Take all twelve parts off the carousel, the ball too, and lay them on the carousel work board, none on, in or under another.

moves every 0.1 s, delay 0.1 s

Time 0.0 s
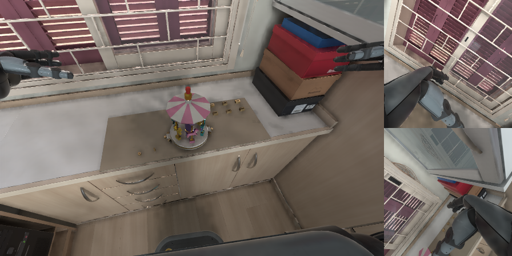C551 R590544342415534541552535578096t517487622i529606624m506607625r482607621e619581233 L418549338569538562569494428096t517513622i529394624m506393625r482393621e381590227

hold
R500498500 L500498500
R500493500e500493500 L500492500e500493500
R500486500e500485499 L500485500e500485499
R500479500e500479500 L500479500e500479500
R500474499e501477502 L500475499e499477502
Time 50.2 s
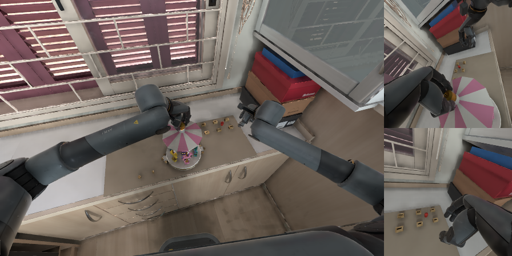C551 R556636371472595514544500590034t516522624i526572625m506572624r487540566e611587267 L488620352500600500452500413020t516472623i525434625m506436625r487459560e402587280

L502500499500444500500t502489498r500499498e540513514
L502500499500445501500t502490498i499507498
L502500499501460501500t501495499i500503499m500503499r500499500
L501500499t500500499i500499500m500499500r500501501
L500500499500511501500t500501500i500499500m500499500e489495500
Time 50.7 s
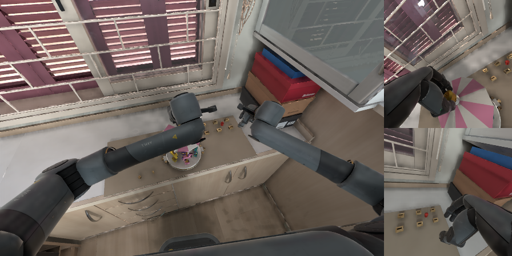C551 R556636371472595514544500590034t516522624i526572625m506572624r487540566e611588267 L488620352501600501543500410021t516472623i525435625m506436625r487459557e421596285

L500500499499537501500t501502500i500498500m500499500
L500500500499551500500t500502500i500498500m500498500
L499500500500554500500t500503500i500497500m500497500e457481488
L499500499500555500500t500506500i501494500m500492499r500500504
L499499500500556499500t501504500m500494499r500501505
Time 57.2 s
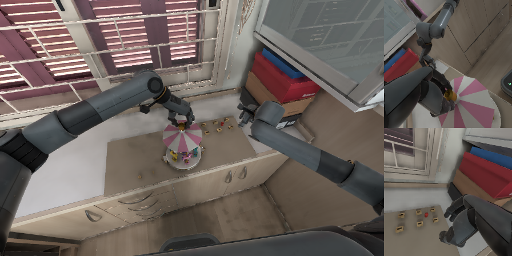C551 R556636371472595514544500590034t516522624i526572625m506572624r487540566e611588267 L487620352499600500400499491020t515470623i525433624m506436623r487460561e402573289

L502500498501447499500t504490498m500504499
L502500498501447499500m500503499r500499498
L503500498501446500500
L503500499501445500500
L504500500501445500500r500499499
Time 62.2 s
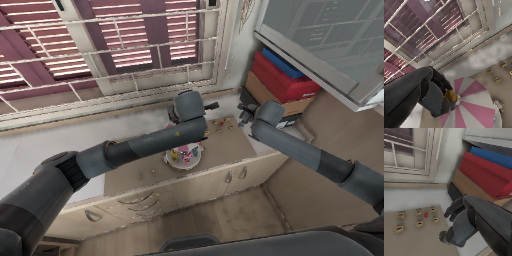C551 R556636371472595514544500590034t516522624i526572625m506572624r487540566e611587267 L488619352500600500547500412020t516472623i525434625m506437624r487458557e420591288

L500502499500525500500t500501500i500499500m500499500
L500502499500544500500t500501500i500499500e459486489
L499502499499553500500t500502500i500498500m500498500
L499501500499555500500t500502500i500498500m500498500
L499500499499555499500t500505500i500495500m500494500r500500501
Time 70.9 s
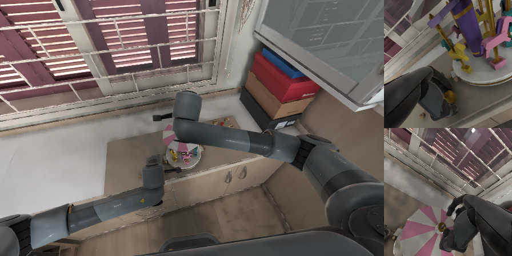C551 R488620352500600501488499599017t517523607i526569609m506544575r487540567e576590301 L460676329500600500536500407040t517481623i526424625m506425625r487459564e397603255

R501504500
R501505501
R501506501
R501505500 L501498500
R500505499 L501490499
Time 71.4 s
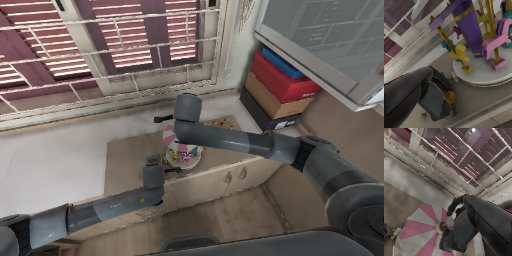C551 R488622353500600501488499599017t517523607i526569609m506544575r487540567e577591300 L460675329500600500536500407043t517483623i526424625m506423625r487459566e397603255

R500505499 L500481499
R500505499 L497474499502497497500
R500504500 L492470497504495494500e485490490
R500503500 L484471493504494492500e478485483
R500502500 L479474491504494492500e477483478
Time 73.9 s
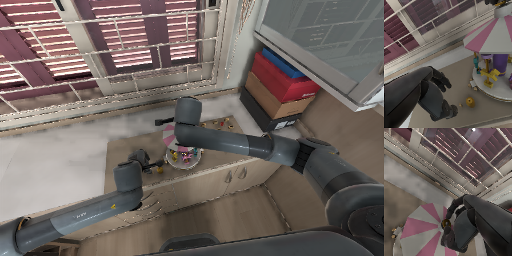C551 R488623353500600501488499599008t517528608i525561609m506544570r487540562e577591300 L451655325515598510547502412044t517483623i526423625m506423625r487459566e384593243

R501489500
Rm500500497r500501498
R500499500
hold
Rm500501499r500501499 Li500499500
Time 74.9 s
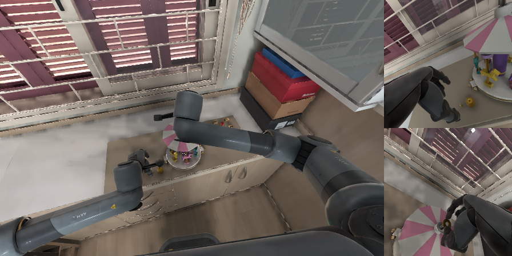C551 R488620353500600501488499599008t517528608i525561609m506545565r487542558e577590301 L451655325515598510547502412056t517499624i528405626m506447604r487459566e384593243

Lm500505482
Lm500502493
Li500499500m500500497
hold
hold
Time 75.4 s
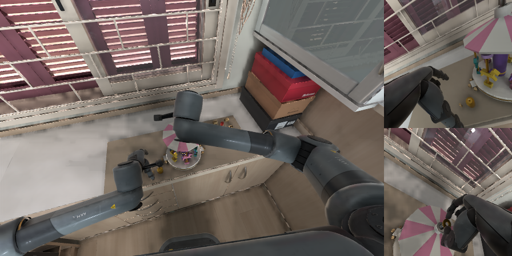C551 R488620353500600501488499599008t517528608i525561609m506545565r487542558e577590301 L451655325515598510547502412072t516513622i529394623m506456576r487459566e384593243

Lm500500499
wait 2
R507499507500501501500e506495501
R514499515
R523499524500502503500
R529499531500503504500
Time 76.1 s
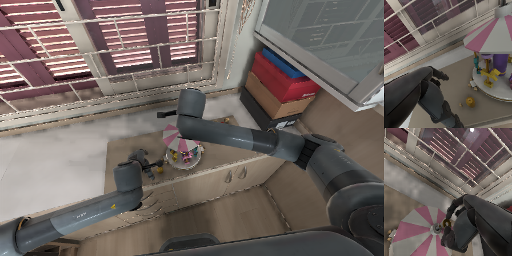C551 R492619357498600501490499599008t517528608i525561609m506545565r487542558e581588300 L451655325515598510547502412071t516513622i529394624m506456575r487459566e384592243

R532499536500504504500
R533500538500504504500
R534503539500504505500
R534507538500504505500
R533514534500504505500
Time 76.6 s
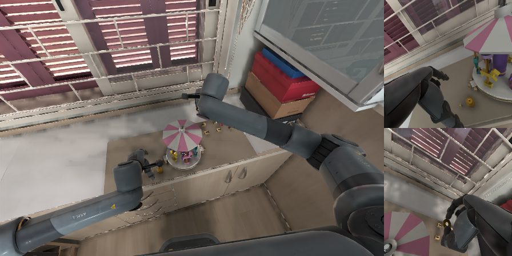C551 R510620377490600500497499600008t517528608i525561609m506545565r487542558e588586298 L451655325515598510547502412071t516513622i529394624m506456575r487459566e384592243

R529521530501504505500e506500496 L501499500t501497501i500503501
R525531525501504504500 L503493502501499498500
R521539521501504504500 L506485505501499495500t500491502
R515546515501504505500 L509476507502498493500i500506501
R511550510501504505500 L512468509503498491500t500491501i499509501
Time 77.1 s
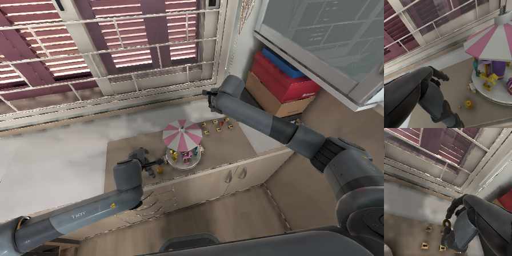C551 R523635392482598501504499600008t517528608i525561609m506545565r487542558e588589295 L453650326520597512548501412064t517508623i529397625m506456575r487459566e384592243

R507552506501504504500 L513464511503498489500i499512500e498494505
R503551505501504504500 L514463513503497488500t500493500i499510500e498494508
R502551504500504504500 L517463515504497488500t500490500i499509500e502499510
R501551503500504504500t502504499 L520463517504497488500t500488500i499510500e506503513
R501545501501503504500 L524466519503497488500t500489500i499510500
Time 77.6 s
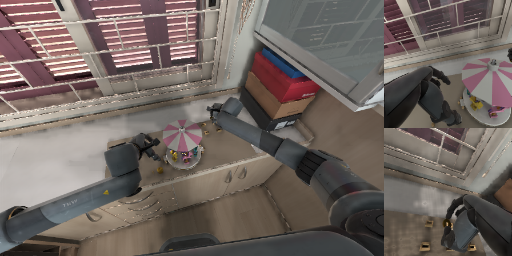C551 R526660396475597503511500599008t517528608i525561609m506545565r487542558e581597293 L460632332537591518552496414046t517497624i527412625m506456575r487459566e384591247

R501539499 L527471521503497488500t500499500i500501500
R501528499501501501500 L529481523504498489500t500496500i500503500m500500499r500500499
R500518500t501503499i500497499 L528490523503498490500t500501500i500503500m500499500r500500501
R500509500t500501500i500499500 L521497519503498492500t500498500m500500501
R499504500t500499500i500501500 L515500514502499494500t500497500m500500501e510506509
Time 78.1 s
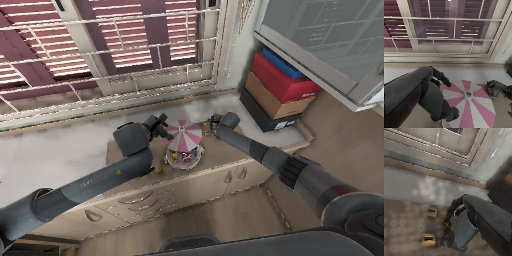C551 R527679396471596504514500599008t518528608i525561609m506545565r487542558e572602292 L477619345555579526554489417033t517488624i526422625m506456574r487460566e394598258

Rt500498500i500502500 L508501506t500496500
Rt500497500i500503500 Lt500501500i500501500
Rt500494500i501508500m500499504r500499503 Lt500497500i500505499m500500499r500500499
Rt500496500m500500506r500499505 Lt500498500i500501500
Rm500500506r500499505
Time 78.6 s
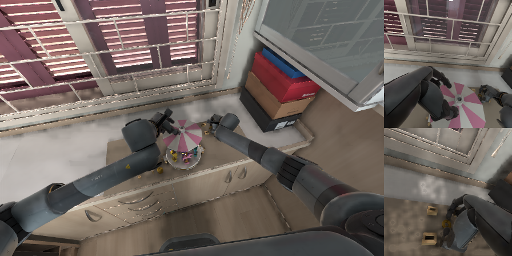C551 R527679396471596505514499599015t518524608i526566609m506544567r487542560e571602292 L480619348558577527554488417028t517485624i526426625m506456575r487459567e395599259

Rm500500505r500499505 Li500498500
Rm500500504 Lm500500501r500500501e510514492
Rr500499503 Le521526484
Le527530481
Rm500500501r500500501 Le530528481
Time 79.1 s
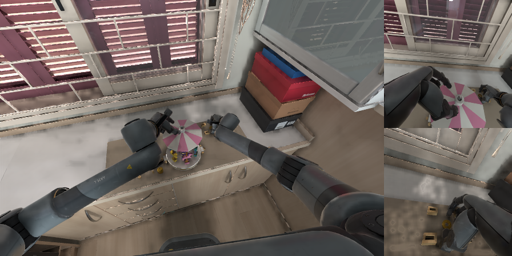C551 R527680396471596505514499599018t518522608i526570609m506544574r487540566e571603292 L480619348558577527554488417027t517484624i526424625m506456575r487460567e403607254

Le533527481
Le535524482
Le533519484
hold
hold
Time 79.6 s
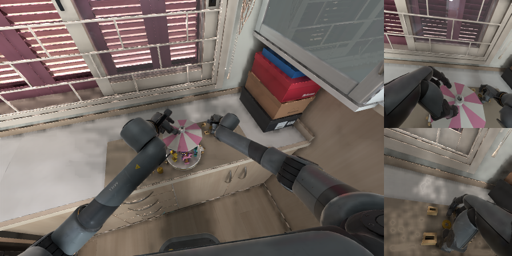C551 R527680396471596505514499599018t518522608i526570609m506544575r487540567e571602292 L480619348558577527554488417027t517484624i526424625m506456575r487459567e418618246

hold
hold
hold
R501491499 L504504502
R502482498 L507508504
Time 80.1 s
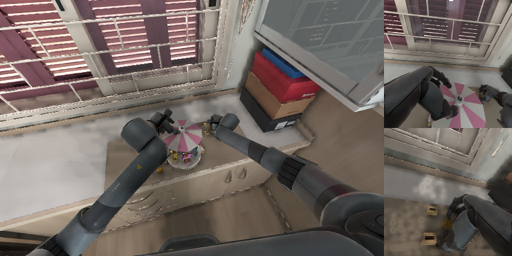C551 R527679396471596505514500599018t518522608i526570609m506544575r487540567e572602292 L480620348558577527554489417027t517484624i526424625m506456575r487459567e418618246

R505474496500503501500e521495495 L508510504
R507469493500506502500e525496492 L508510504
R508468488500507503500 L508510503
R508471484500507503500 L507509503t500497500i500503500
R508478484500506502500 L506507503t499495500i499505500
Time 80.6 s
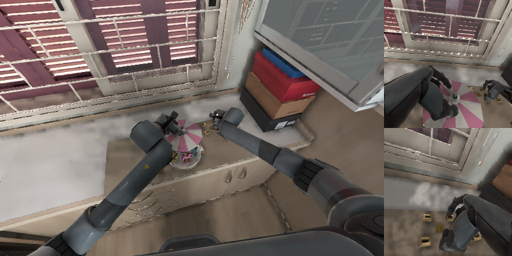C551 R530665393469595507521499598018t518522608i526570609m506544575r487540567e582601288 L484624350558577527554489417027t517484624i526424625m506456575r487459567e420618247

R506485487500504502500 L504506502t499495500
R503493493500502501500 L502503501t500495500i500505500
Lt500495500i499505500
Lt500495500i499505500
Lt500495500i500505500
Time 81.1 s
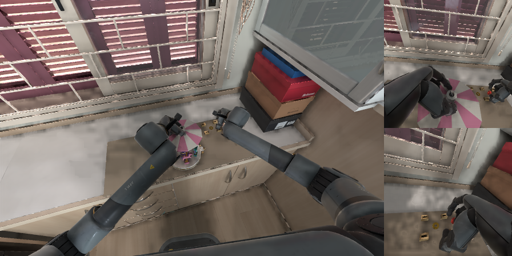C551 R532658388467594510528499596018t518522608i526570609m506544575r487540567e588601282 L486627351558577527554489417017t517477624i526431625m506456575r487459567e422619248

L500500500t500495500i499505500
Lt500495500i499505500
Lt500497499i500503499
Lt501493498i500507498m500500498r500500498
L500496500t501489497i499511496m500500497r500500497
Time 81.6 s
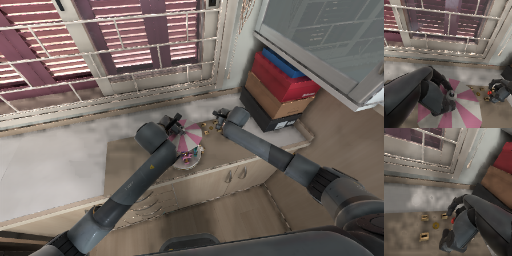C551 R532658388467594510528500596018t518522608i526570609m506544575r487540567e588601282 L486627351558577527554489417011t516473624i525436625m506456575r487459567e422619248

L500491500t501488497i499512496
L500485500t502487497i499513496m500500497r500500497
L500481500i499512496m500500497r500500497
L500474501m500500497r500500497
L500468501m500500497r500500497
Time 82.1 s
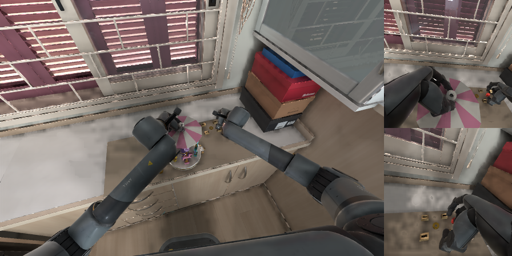C551 R532658388467594510528500596018t518522608i526570609m506544575r487540567e588601282 L485618351558577527554489417009t515472624i525437625m506456570r487459562e423618251

L500468500
L500474500m500500497r500500497
L500486500
Lm500500497r500499498
hold
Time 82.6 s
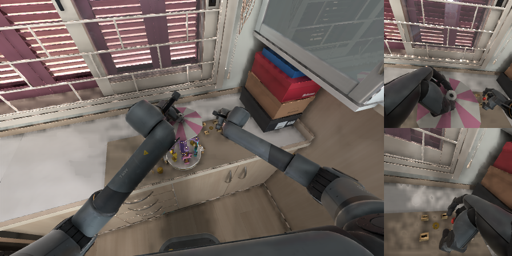C551 R532658388467594510528500596018t518522608i526570609m506544575r487540567e588601282 L485608351558577527554489417009t515472624i525437625m506456566r487459558e425617256

hold
Ri500501502 Lt504488497m500499498r500499499
Rt499495507i500508510
Rt499482514i502521515
Rt499472514i502528512
Rt500471507i502523505
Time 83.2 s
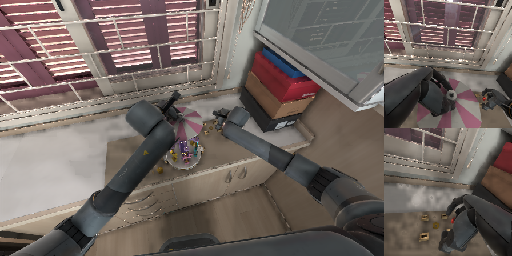C551 R532658388467594510528500596029t517516616i527579620m506544575r487540567e588601282 L486608352558577527554489417010t516472624i525437625m506455563r486458557e425617256

Ri502515499
hold
Ri500502499
hold
Rt500499500
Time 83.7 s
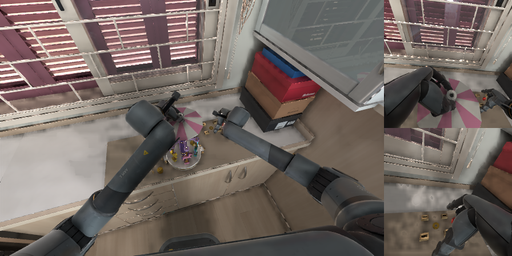C551 R532658388467594510528500596069t517487622i529601625m506544575r487540567e588601282 L486608352558577527554489417010t517472624i525437625m506455563r486458557e425617256

hold
hold
L490499500500498499500
L477500500500496499500e489500491
L464500500500494500500e484499487
L455500500500493500500e483499485
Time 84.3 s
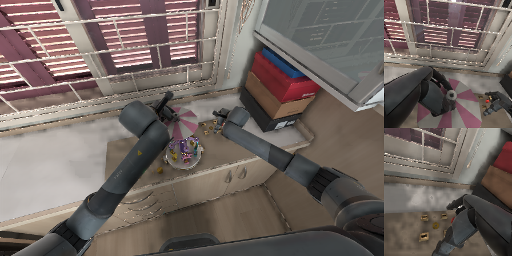C551 R532658388467594510528500596069t517487622i529601625m506544575r487540567e588601282 L479608352557577529558488419010t517472624i525437625m506455563r486458557e422617254

L450499500500492500500
L448500500500492500500
L448499501500492501500
R500499499t500502501i500502500 L449499501500492501500
R497496496500501501500 L447501501500491500500e485496485
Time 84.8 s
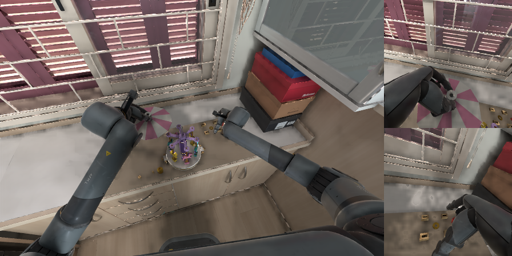C551 R532658388467594510528500596069t517488622i529602625m506544575r487540567e588601282 L448607352551577538570488429010t517472624i525437625m506455563r486458557e413616244

R493492493t500504501i500499500 L447505501500491500500
R488486489500502502500t500503501i500497501 L449511500500491500500
R485481485500503503500t500509503i499490502m500500498r500500498 L453519499500491500500
R483477482500503504500t500507501i499495500m500499500r500501500 L459530498500492501500
R481476481500503505500t500508500i500495499r500500501 L467538499501492501500
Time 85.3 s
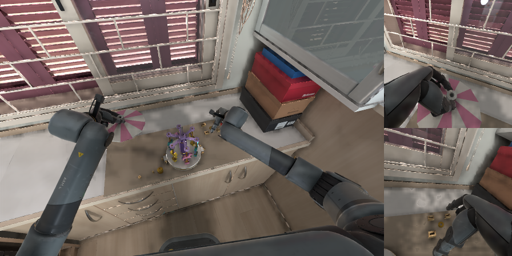C551 R525650381463592512532501595056t517496624i528594626m506544574r487540566e590603279 L422616353545577546580488441010t517472624i525437625m506455563r486458557e409616234

R480476480499504505500t500507499i500495499m500500501r500500501e502502495 L476545500501491500500e507504482
R479475480499504505500t500501500i500499500 L483551500500491500500e511506485
R479477479500503504500t500499500i500499500 L490555499500491500500e517508487
R478478478500503504500t500504500i500495500 L494556497500491500500e520508489
R477479476500504505500t500510500i499490500 L496554497500491500500e521508493
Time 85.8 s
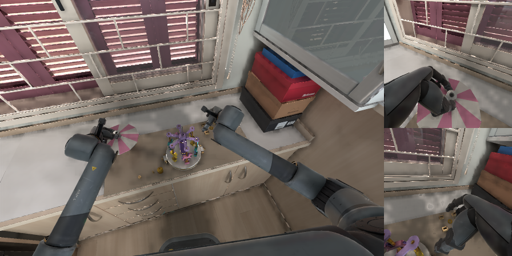C551 R514637370456589514538504592050t517501624i528591625m506544575r487540567e589605275 L412644352537577553589488455010t517472624i525437625m506455563r486458557e416619226

R475480474500504505500i499490500 L496552499500492500500e522508498
R473485473499503505500t500509500i499491500 L497547501500493500500e519506502
R473490473499503504500t500501500i500496500 L498539502501495500500e514504504
R475495474500503504500t500501500i500497500 L499529502
R478497477500503504500t500501500 L499518500t501490498i499509498
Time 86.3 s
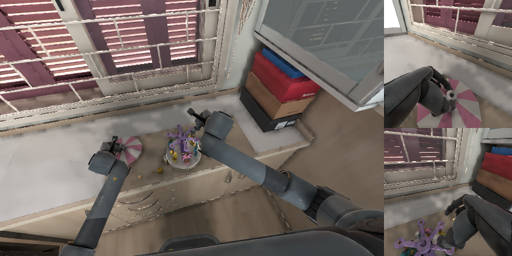C551 R500629355449584517544508589034t517511624i526579625m506544575r487540567e584611272 L410667353532576557593488464010t517472624i525437625m506455563r486458557e424621227

R483500482500502503500 L500509499t501497499i500503499
R487503487t500502500 Lt500501500i500499500
R494503494500501501500t500500499i500498499 L500501500
R498502498t500505499i500494499m500500499r500500498 Lt500502500i500498500
Rt500500499i500499500m500500501r500500499 Lt500502500i500498500
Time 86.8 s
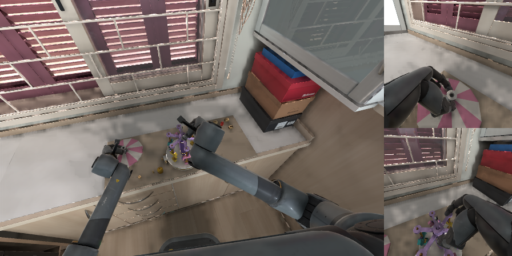C551 R494630350447583519546509588030t517513623i526576625m506544575r487540567e580613269 L410670353532576557593488464013t516474624i525435625m506455563r486458557e425622227

Rt500501500i500502500m500500501r500500501 Lt501506500i501494500m500500502r500501501
Rm500500501r500500501 Lt501510500i501490500m500501506r500501505
Ri500502500 Li501490500m500500506r500502506
Rm500500499 Lm500500506r500502506
Lm500500505r500501505
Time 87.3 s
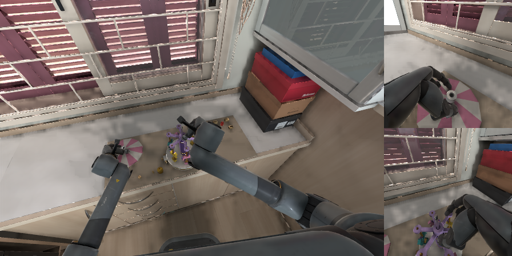C551 R494630350447583519546509588030t517514623i526578625m506544575r487540567e580613269 L410669353531576557593488464028t517484624i526423625m506455570r487460563e425622227

Lm500501505
L499498499r500499502
R498504501 L498492496
R495509503 L497484493r500500501
R494510503 L497475493499504502500
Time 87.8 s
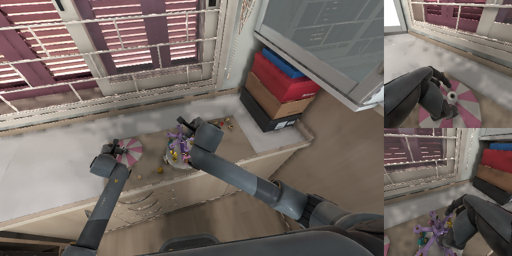C551 R493631350447583519546509588030t517514623i526578625m506544575r487540567e580613269 L410667352531576557593488464029t517484624i526423625m506456574r487460566e424622226

R494509502 L500469494499509503500
R494510502 L507467495499511503500e476491491
R494511503t500503500i500497500 L514468497499511503500
R496509502t500505500i500495500 L514474500499509502500
R497507501 L511481502500507501500
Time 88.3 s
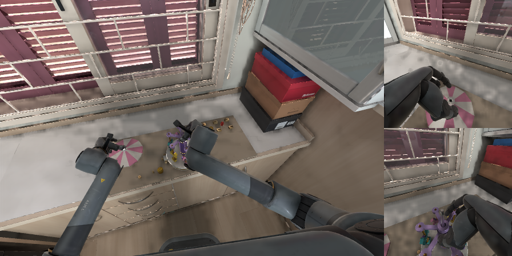C551 R490637352447583519546509588027t517516623i526575625m506544575r487540567e577615270 L414650349536579549586492449029t517485624i526423625m506456574r487460567e414618222

Rt500504500i500495500 L506490501
R499501500t500504500i500495500
hold
Rt500504500i500495500
Rt500504500i500496500
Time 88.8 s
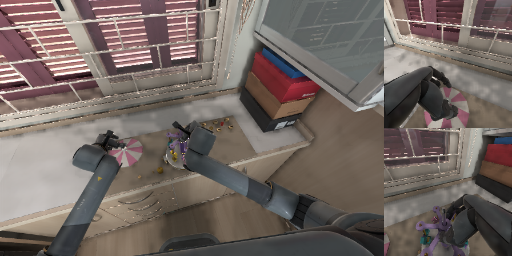C551 R489638352447583519546509588019t517521624i526569625m506544575r487540567e576615270 L415647349538579548584493446029t517485624i526423625m506456574r487460567e413617222

Rt500504500i500495500
Rt500504500i500495500
R500499500t500501500i500499500
R500496500t500505499i500495499m500500499r500500499e502498505
R500493501t500510498i499491497m500500497r500500497e502497506
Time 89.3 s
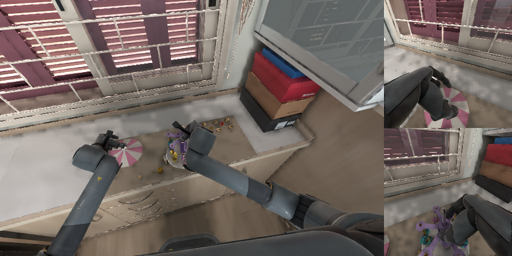C551 R489637352447583519546509588014t517524624i525565625m506544574r487540567e577614270 L415647349538579548584493446029t517485624i526423625m506456574r487460567e413617222

R500489501t501513497i499487496
R500485501m500500497r500500497
R500478500t503515497i499488496m500500497r500500497
R500472500i499488496m500500497r500500497
R500469500m500500497r500500497
